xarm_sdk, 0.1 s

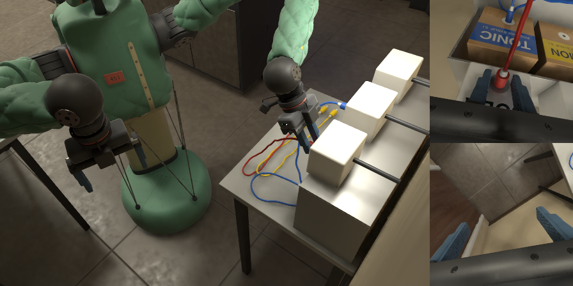R 727 -135 412, 0 0 -100, 0 100 0, 110. L 783 339 272, 46 20 -87, -39 92 0, 33. Base. Camera 1216 -80 974, -62 22 -76, 44 89 -10
right.set_servo_cartesian([727.2, -135.2, 412.5, -179.9, -0.1, 180.0])
right.set_gripper_position(850)
left.set_servo_cartesian([783.3, 339.5, 272.1, -179.9, 30.0, -156.8])
left.set_gripper_position(256)
base.move(0.0, 0.0, 0.0)

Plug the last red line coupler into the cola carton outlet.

right.set_servo_cartesian([727.3, -135.3, 412.4, -179.9, -0.1, 180.0])
left.set_servo_cartesian([781.4, 338.8, 274.6, -179.9, 30.0, -156.5])
